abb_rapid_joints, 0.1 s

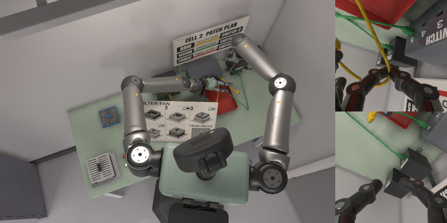R joints 101 10 -117 57 -77 8 77, 699 -174 261, 16 -21 -97, 50 86 -10, 25, tips 0 -23 145, 23 102 129, 0 21 147, -23 101 131. L joints 80 22 -116 89 -8 -21 15, 654 -65 156, 54 -56 -63, 64 76 -12, 0, tips 0 4 145, 23 -78 145, 0 -7 148, -23 -78 145. Torso joints 869. Base. Camera -82 80 1620, 32 8 -94, 14 -99 -3
T_ROB_R: MoveAbsJ [101.3,9.5,-117.1,57.2,-77.2,8.0,76.7], vmax, fine, tool0;
T_ROB_R: g_MoveTo 25.4;
T_ROB_R: Set_thumb [0.0,-22.5,145.0];
T_ROB_R: Set_index [23.0,102.2,129.4];
T_ROB_R: Set_middle [0.0,20.6,146.9];
T_ROB_R: Set_ring [-23.0,100.9,130.8];
T_ROB_L: MoveAbsJ [80.2,22.4,-115.9,88.5,-8.5,-21.0,15.2], vmax, fine, tool0;
T_ROB_L: g_MoveTo 0.0;
T_ROB_L: Set_thumb [0.0,4.3,144.7];
T_ROB_L: Set_index [23.0,-77.7,144.8];
T_ROB_L: Set_middle [0.0,-6.7,147.5];
T_ROB_L: Set_ring [-23.0,-78.2,144.7];
Set_torso [869.1];
Set_base [0.0,0.0,0.0];

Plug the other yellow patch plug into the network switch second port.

T_ROB_R: Set_thumb [0.0,-22.0,144.6];
T_ROB_R: Set_middle [0.0,20.4,146.9];
T_ROB_R: Set_ring [-23.0,102.8,129.0];
T_ROB_L: Set_thumb [0.0,-20.2,129.0];
T_ROB_L: Set_index [23.0,-77.9,144.7];
T_ROB_L: Set_middle [0.0,32.2,120.6];
T_ROB_L: Set_ring [-23.0,-78.2,144.8];
Set_base [0.0,0.1,0.0];
